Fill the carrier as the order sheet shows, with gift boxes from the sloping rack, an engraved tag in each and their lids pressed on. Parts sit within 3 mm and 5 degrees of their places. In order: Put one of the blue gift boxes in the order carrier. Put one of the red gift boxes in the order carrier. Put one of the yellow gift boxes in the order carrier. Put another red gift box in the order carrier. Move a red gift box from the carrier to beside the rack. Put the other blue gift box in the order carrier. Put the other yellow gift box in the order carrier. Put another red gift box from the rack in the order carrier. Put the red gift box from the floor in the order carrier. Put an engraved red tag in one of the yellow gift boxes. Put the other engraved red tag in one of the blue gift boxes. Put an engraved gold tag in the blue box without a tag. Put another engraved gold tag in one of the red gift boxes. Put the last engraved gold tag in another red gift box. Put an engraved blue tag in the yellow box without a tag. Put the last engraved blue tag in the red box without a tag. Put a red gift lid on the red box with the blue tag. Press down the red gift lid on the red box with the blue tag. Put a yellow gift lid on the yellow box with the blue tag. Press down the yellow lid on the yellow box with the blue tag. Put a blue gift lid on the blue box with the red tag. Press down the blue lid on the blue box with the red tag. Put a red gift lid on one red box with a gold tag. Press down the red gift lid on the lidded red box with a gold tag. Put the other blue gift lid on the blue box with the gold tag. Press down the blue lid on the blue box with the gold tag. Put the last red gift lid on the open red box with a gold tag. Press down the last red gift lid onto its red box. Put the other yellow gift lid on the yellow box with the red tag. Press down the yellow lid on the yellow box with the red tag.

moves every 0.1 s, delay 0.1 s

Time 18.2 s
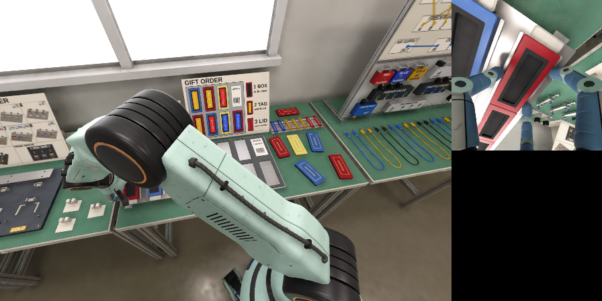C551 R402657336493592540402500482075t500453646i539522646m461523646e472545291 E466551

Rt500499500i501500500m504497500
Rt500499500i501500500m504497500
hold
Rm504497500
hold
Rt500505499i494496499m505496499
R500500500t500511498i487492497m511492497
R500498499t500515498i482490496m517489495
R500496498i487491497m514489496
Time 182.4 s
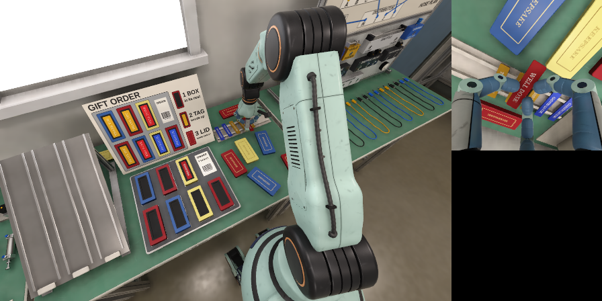C556 R523660393503600502410503457023t500480633i516510631m484510631e530539328 E472556

R474499465500499499500
R474498466500500499500
R476497467500500499500
R476497467500499499500
R476499466
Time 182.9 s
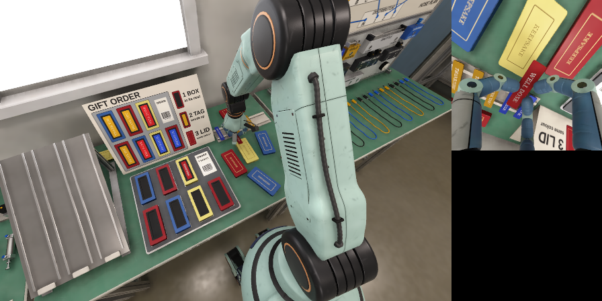C556 R508659373505600503410506457023t500480633i516510631m484510631e522531319 E472556

R474500465499500499500
R473500464500500499500
R474500464
R475500465
R476501465499500500500
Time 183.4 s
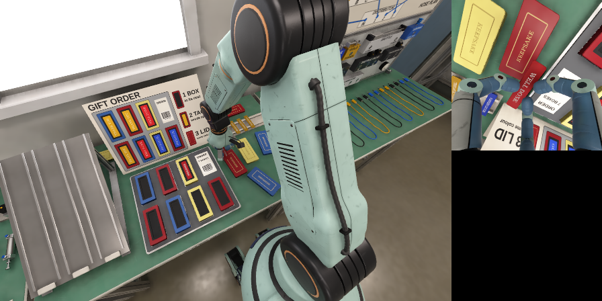C556 R494659354507600503411508456023t500480633i516510631m484510631e516526309 E472556

R476501465
R476500465
R476499465
R476500465
R477501465
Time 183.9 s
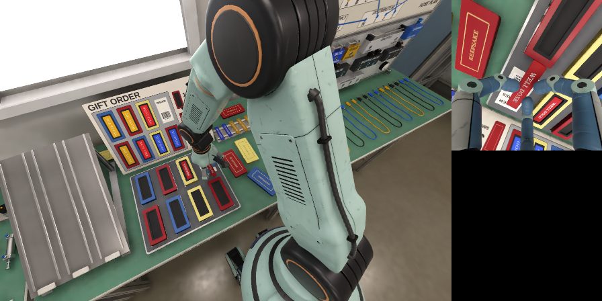C556 R480659334507600503411508456023t500480633i516510631m484510631e509523301 E472556

R477501464
R477500465
R477500465
R478500465
R477501464
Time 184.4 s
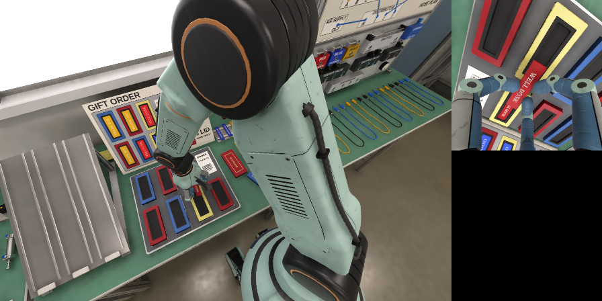C556 R468659315507600503411508456023t500480633i516510631m484510631e503522293 E472556

R476501464
R478501468
R481501473
R485503479
R489506485
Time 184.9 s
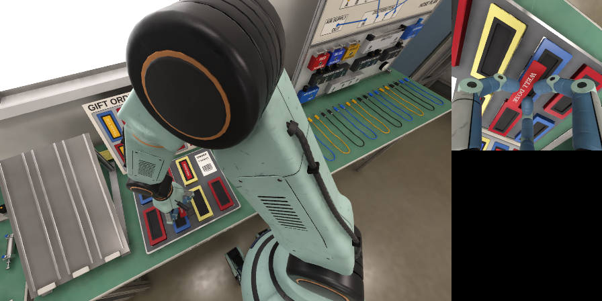C556 R456660298507600503411508456023t500480633i516510631m484510631e496523285 E472556

R494509491
R498511496
R500511499
R500508500
R500504500
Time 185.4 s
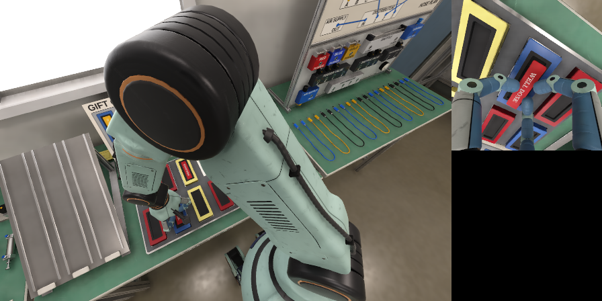C556 R454665294507600503411507456022t500480633i516510631m484510631e491526284 E472556

hold
hold
R500502500
R500505500
R499505501
R499504501
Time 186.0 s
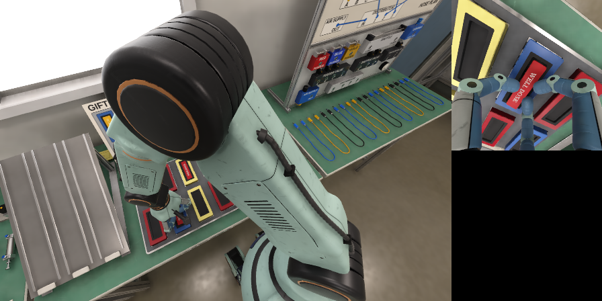C556 R454667294507600503411507456022t500480633i516510631m484510631e489527285 E472556

hold
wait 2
Rt500502499i500499500
Rt500497500i504501501m496501501
Rt500492502i509504502m491504502
Rt500491500i510505502m490505502
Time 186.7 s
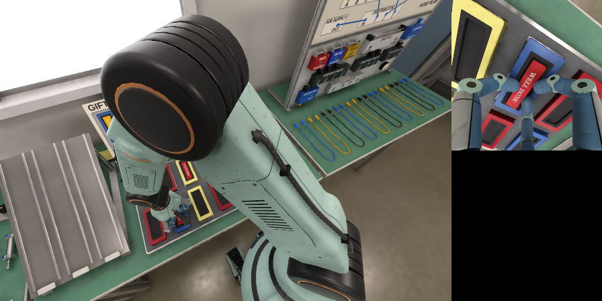C556 R453668294507600503411507456025t500478633i517511631m483511631e489528285 E472556

Rt500493500
hold
hold
hold
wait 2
R500496500
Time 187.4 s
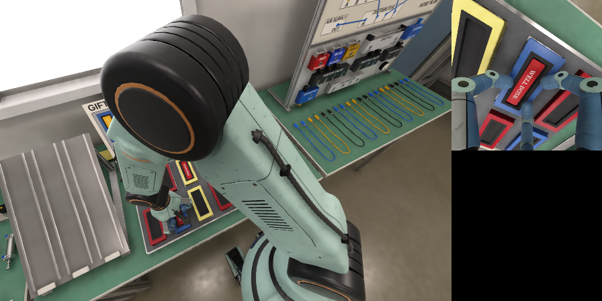C556 R453668294507600503411507456044t500470633i526515633m474515633e489528285 E472556

R500491500
R501486501
R503484504
R509487512
R514492521
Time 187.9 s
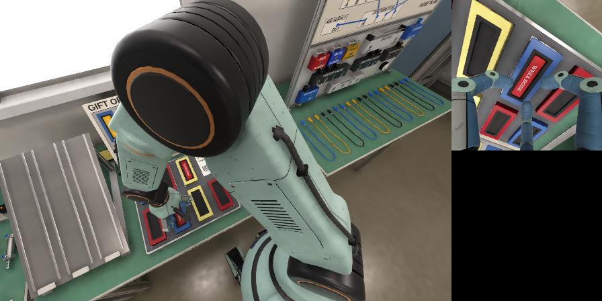C556 R454661296506600503411507456044t500470633i526515633m474515633e493524284 E472556

R520496530500500501500
R525498536
R527498539
R528498540500500500500
R528499540
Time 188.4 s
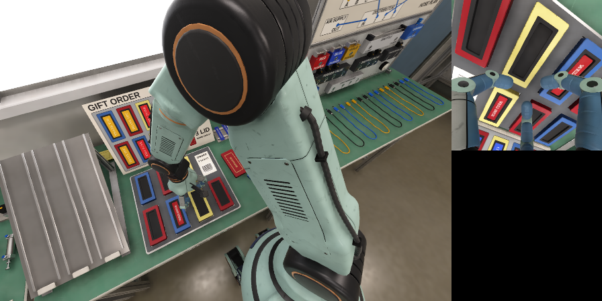C556 R467659314505600502411505456044t500470633i526515633m474515633e501522291 E472556

R528499540500500501500
R527500539
R527501540
R527501539
R528500539500501500500
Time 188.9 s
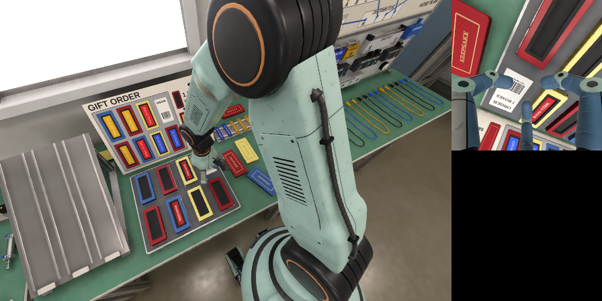C556 R482659336503600501410504456044t500470633i526515633m474515633e510522300 E472556

R528498539
R527498539501500501500
R527499539
R527499539500500500500
R526499539500500500500
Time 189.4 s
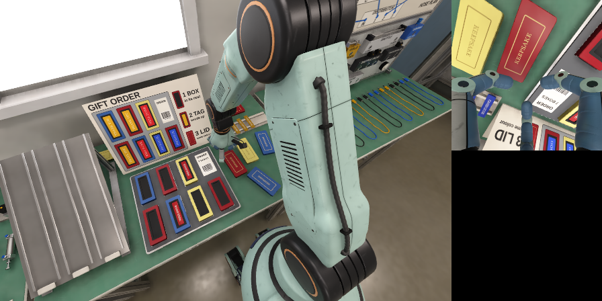C556 R497659357502600501410502456044t500470633i526515633m474515633e517525309 E472556

R527499540
R527499540
R527499539500500501500
R527500540
R526501540
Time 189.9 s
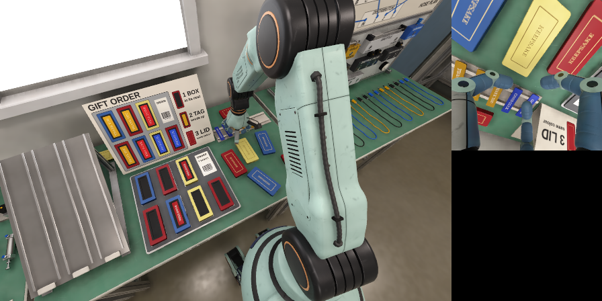C556 R512658379500600500410500456044t500470633i526515633m474515633e524531320 E472556

R524503540
R523505541
R518508540
R514510537
R509510528
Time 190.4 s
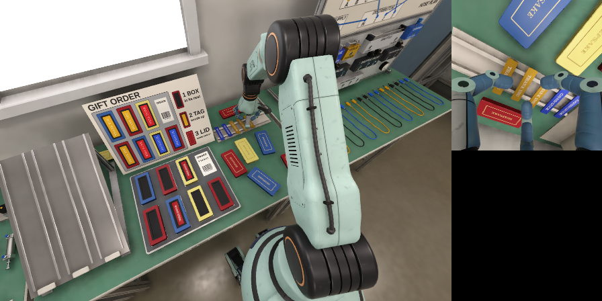C556 R524661400500600500410500456044t500470633i526515633m474515633e530543332 E472556

R506510519501501501500
R504511510
R503512505
R500511502
R499510500
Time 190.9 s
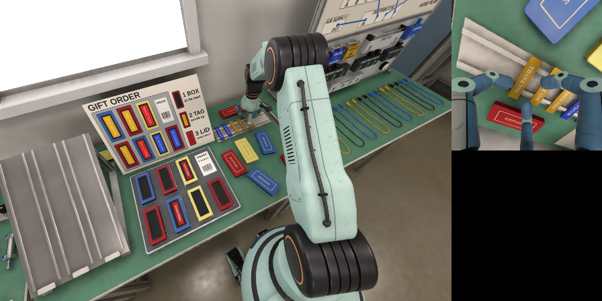C556 R527667408500600500410500457044t500470633i526515633m474515633e532552338 E472556

hold
hold
hold
hold
R500503500
R501505499
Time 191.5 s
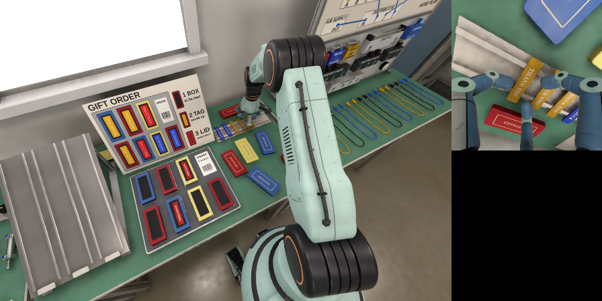C556 R526669408500600500410500457044t500470633i526515633m474515633e532554339 E472556

R500505499
R500504500
R500504500
R500504500
hold
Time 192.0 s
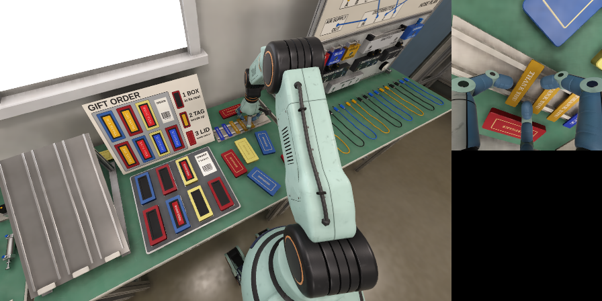C556 R527671408500600500410500457044t500470633i526515633m474515633e532555339 E472556

Rt500504499i495497500m505497500
Rt500510499i490494500m510494500
Rt500507500
Ri496498500m504498500
Rt500502500i497498500m503498500
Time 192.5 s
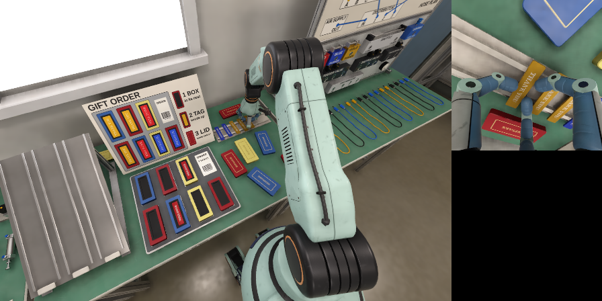C556 R526671408500600501410500457026t500477632i518510632m483510632e532555340 E472556

Rt500499499i499499499m501499499
Rt500501499i496497498m504497498
Rt500501499
Rt500503499i496497499m504497499
Rt500504499
Rm502497499
hold
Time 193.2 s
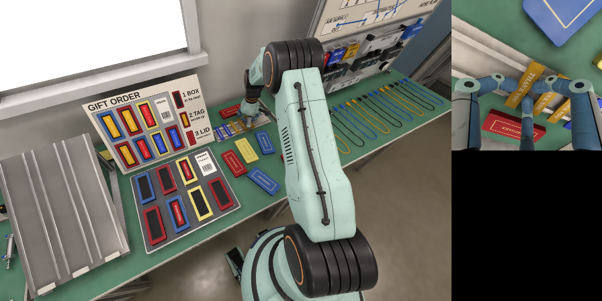C556 R527672408500600501410500457021t500477632i514509632m486509632e532555340 E472556

hold
R500500500t500503499i499496499m501496499
R501499500
R501497500
R500495500
R500496500i497498498m502498498
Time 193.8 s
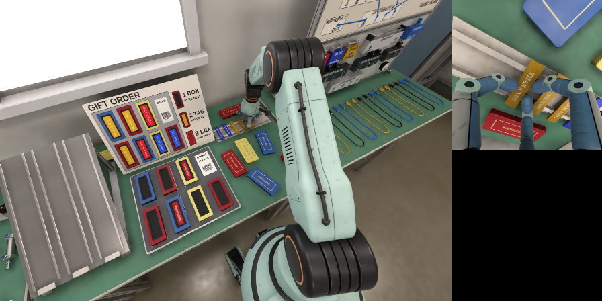C556 R527671408500600500410500457020t500477633i514508632m487509632e532555339 E472556

hold
hold
R500496500
R500491500t500505498i497498499m503497499
R500487499
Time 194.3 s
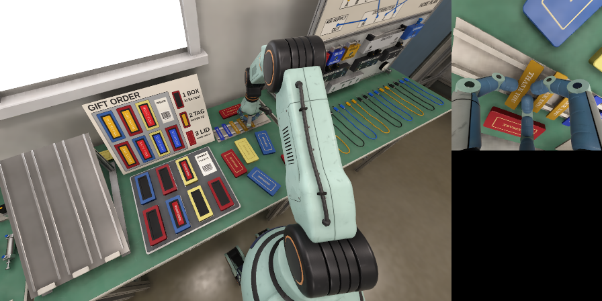C556 R527669408500600500410500457018t500477633i512508631m488508631e532554339 E472556

R500484498i498498499m502498499
R498484495t500504498i500498500m500499500
R494486491500499499500t500503498i501499500
R489492483m499499501
R484495476500500499500t500502499i502499501m498499501
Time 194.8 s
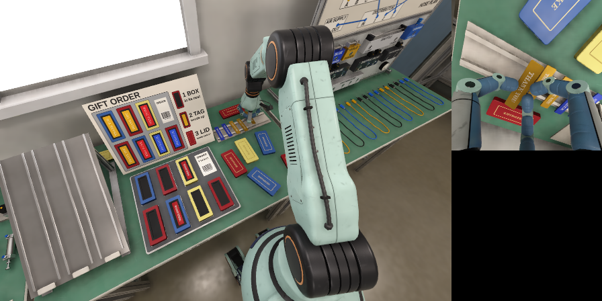C556 R526662405500600501410500456017t500478633i511508631m489508631e532548335 E472556

R479497470500500499500
R476498466500500499500i502500501m498500501
R475498465500500498500
R477498465
R477499465500499499500
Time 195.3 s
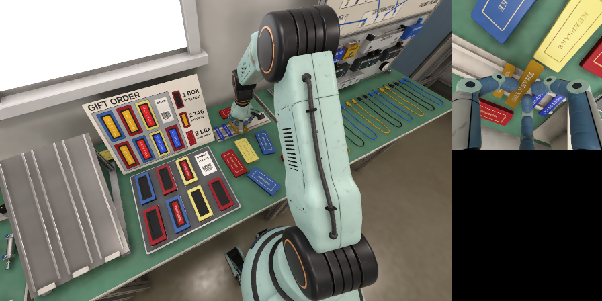C556 R514660389503600502410503456019t500478634i512508632m488508632e525538326 E472556

R476498464500499499500
R475498465500499499500
R473498467500500499500
R471499469500500499500
R469500472
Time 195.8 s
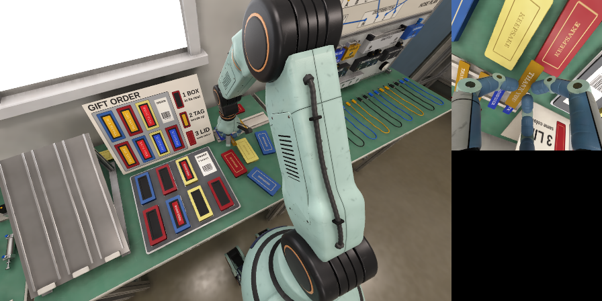C556 R501659370505600503411506455019t500478633i513509632m487509632e518530316 E472556

R466500475
R463500476
R463501478
R462501478
R462500478
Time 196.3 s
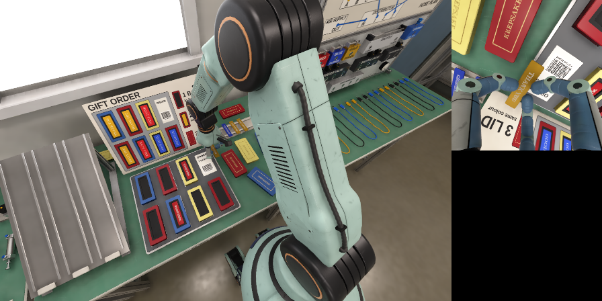C556 R482659356506600503411506455019t500478633i513509632m487509632e510529310 E472556

R463499478
R464500478
R464501479
R463501478
R463500477
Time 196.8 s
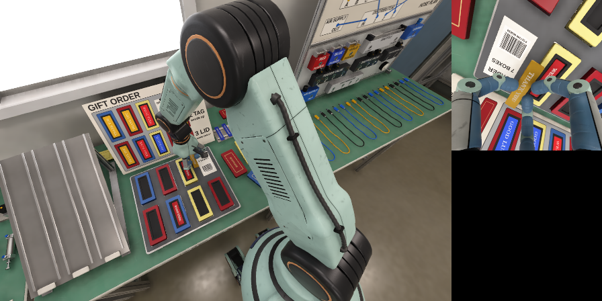C556 R461659344506600503411506455019t500478633i513509632m487509632e500530305 E472556

R463500478
R463501479
R462501479
R462502477
R463501478
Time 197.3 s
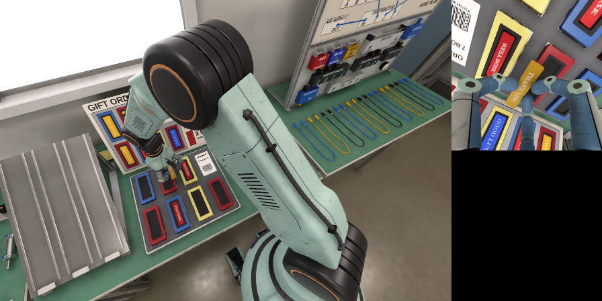C556 R441659332506600503411506455019t500478633i513509632m487509632e489535299 E472556

R464500479
R466500481
R469501483
R477504487
R484506491
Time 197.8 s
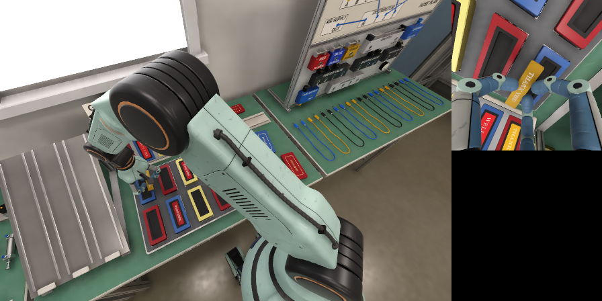C556 R422660321506600503411506455019t500478633i513509632m487509632e480541294 E472556

R491509495
R496511498
R499511499
R500508500
hold
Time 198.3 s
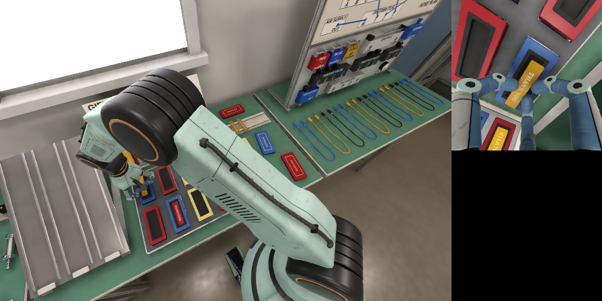C556 R417665318506600503411506455019t500478633i513509632m487509632e476546293 E472556

hold
hold
R501503500
R501505500
R500505500
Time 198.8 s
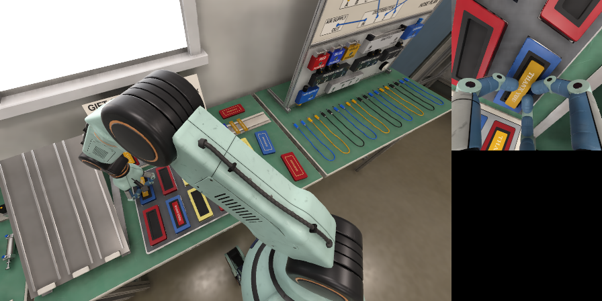C556 R417666318505600503411506455019t500478633i513509632m487509632e475546294 E472556

R500503500
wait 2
R500500500
hold
Rt500501499i501499500m499499500
Rt500499499i504501500m496501500
Rt500495501i509504501m491504501
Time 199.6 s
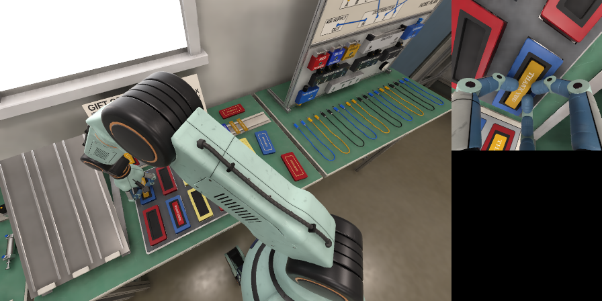C556 R417668318505600503411506455019t500478633i513509632m487509632e475547294 E472556

Rt500493500i512506501m488506501
Rm490505500
Rt500496500i506503500
Rt500498499
Rm499501500
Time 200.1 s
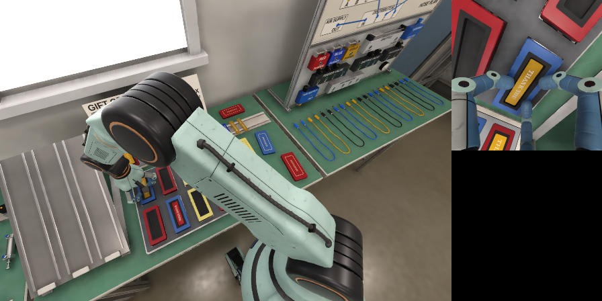C556 R417668318505600503411506455042t500471633i525514633m475514633e475547294 E472556

hold
hold
R500495500
R500490500
R502485501
R506483503
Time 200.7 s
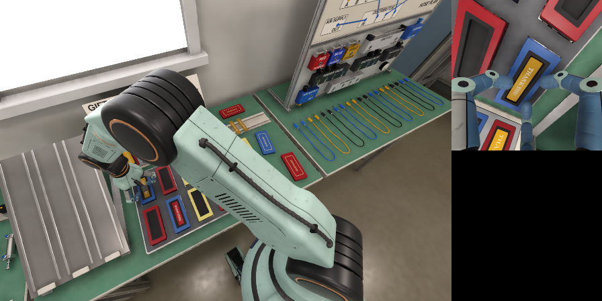C556 R417665318505600503411506455044t500470632i526515633m474515633e475546294 E472556

R514487510
R523493517
R531497524
R537499528
R540500529500499501500
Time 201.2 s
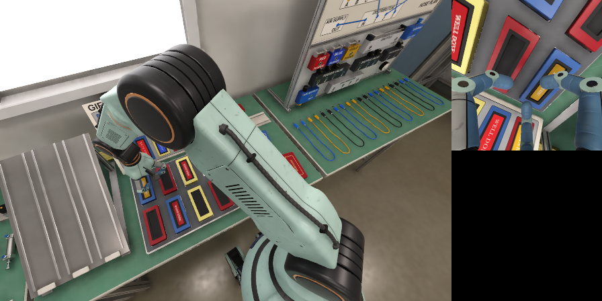C556 R427660325505600503411506455044t500470632i526515633m474515633e482539296 E472556

R539499527
R540498527
R541497529500500500500
R541498529499500500500
R541499530
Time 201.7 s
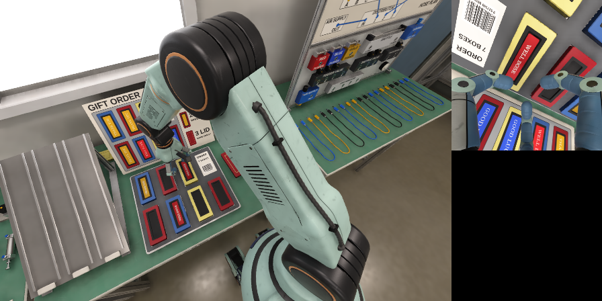C556 R451659343503600502411504454044t500470632i526515633m474515633e495533303 E472556

R541500530500500500500
R540501529
R541500529500500500500
R543498530500500501500
R542498529
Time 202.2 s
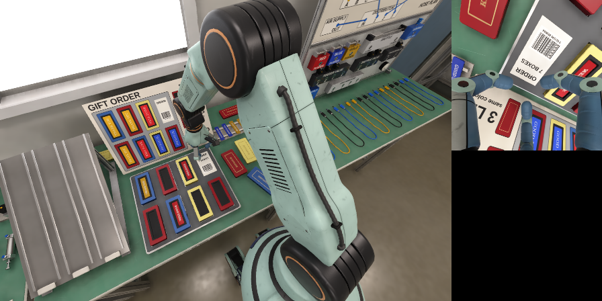C556 R474659359502600501411502454044t500470632i526515633m474515633e506531311 E472556

R541499529500499500500
R540500529
R539500529500500500500
R540500531
R539500532500500500500
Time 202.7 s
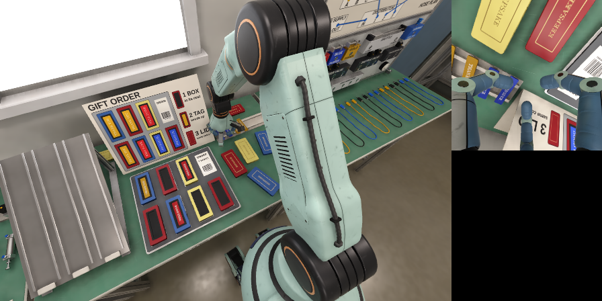C556 R496658375501600500412501453044t500470632i526515633m474515633e517532318 E472556

R538502533
R534504534500500500500
R528507537
R521510537
R514512531
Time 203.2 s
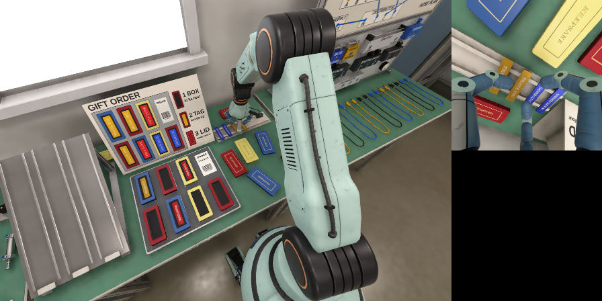C556 R514661394500600500412500453044t500470632i526515633m474515633e526540328 E472556

R508511523501500500500
R504511513
R501512507
R500512503
R500510501
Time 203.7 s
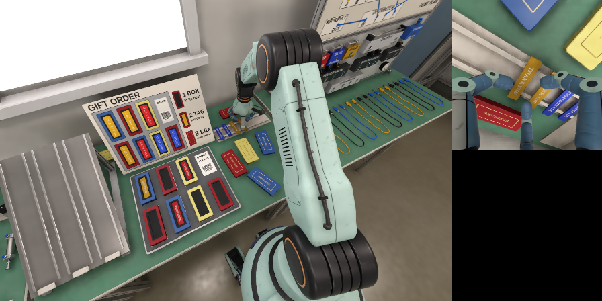C556 R518666403500600500412500453044t500470632i526515633m474515633e528550336 E472556

hold
hold
R499500500
hold
hold
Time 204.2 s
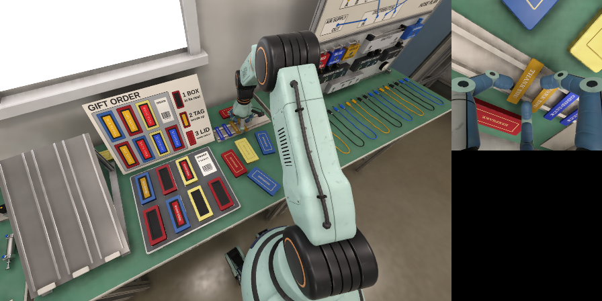C556 R518669403500600500412500453044t500470632i526515633m474515633e528551337 E472556

R500501500
R499503500
R499505500
R499505500
R500504500
R500503499
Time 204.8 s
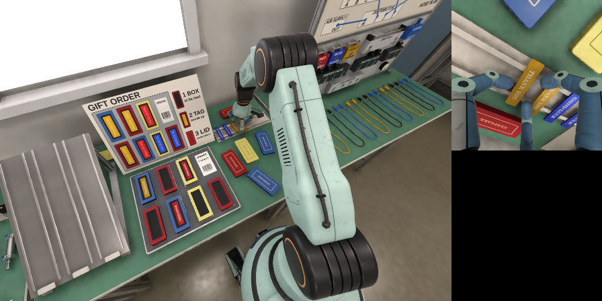C556 R517671403500600500412500453044t500470632i526515633m474515633e527552337 E472556

hold
hold
Rt500504500i495498500m505497500
Rt500510500i490495500m510494500
Rt500506500i495497500m505497500
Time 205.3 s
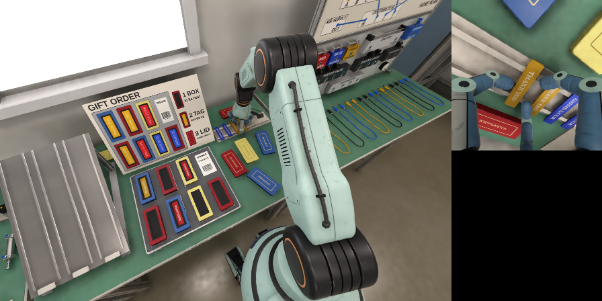C556 R517671403500600500412500453039t500472632i524514632m476514632e527552337 E472556

Rt500503499i498499499m502499499
Rt500503499i498498498m503499498
Rt500503499
hold
Rt500503499i497498499m502498499
hold
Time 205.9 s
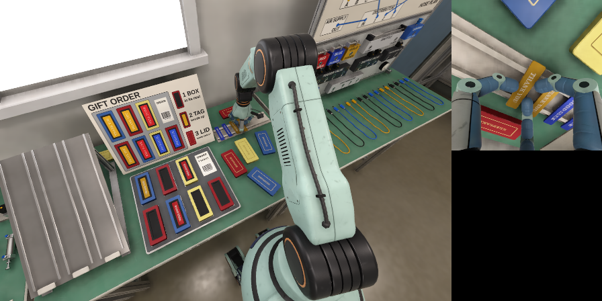C556 R517672403500600500412500453026t500478632i518511631m483511631e527552337 E472556

hold
Rt500503499
Rm501497500
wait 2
R500498500
R500496500i500497500m500497499
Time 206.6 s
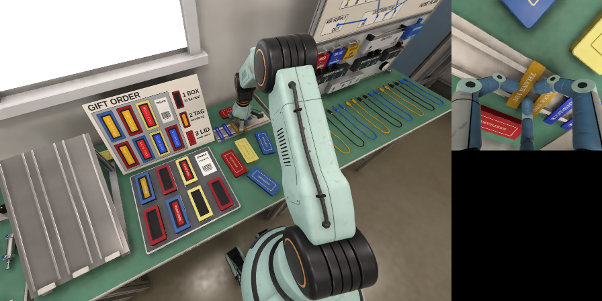C556 R517671403500600500412500453024t500479632i516511631m484511632e527552337 E472556

R500493500t500505499i499496500m501497499
R500491500
R501488500t500504498i498498499m502498499
R501486499
R499485496
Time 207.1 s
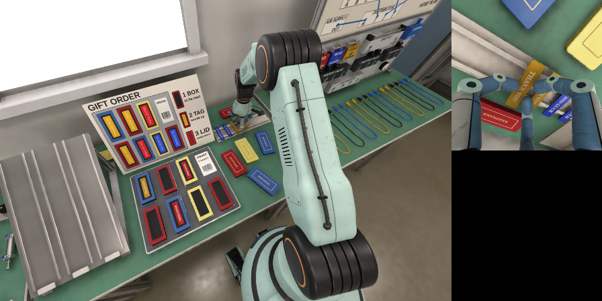C556 R517667403500600500412500453023t500479633i515510631m484510631e528550336 E472556

R497485493
R493488486
R489491479500501499500
R485495471500501498500
R482496465501501498500
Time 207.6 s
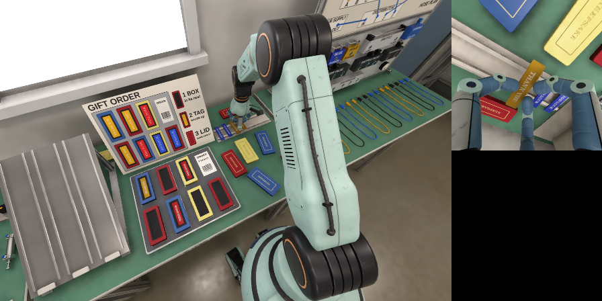C556 R514660395501600501411501454022t500479633i515510631m485510631e526542330 E472556

R481497462
R480498463500501498500
R478499463500502498500
R477498464
R475498466500501499500
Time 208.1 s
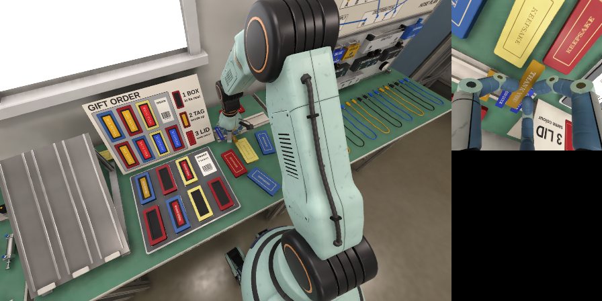C556 R503659375504600502410505456022t500479633i515510631m485510631e520532320 E472556

R473498468
R470499472
R467499475
R465500477500500500500
R463501477
